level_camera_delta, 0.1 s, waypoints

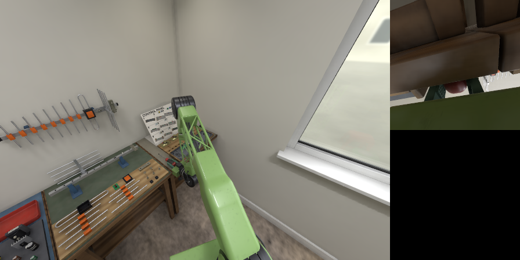R -194 755 683, -77 5 64, -64 0 -77, 32. Base. Camera 760, 0 56 83, 100 0 0

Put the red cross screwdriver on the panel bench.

R500501500500500500468 B500500500
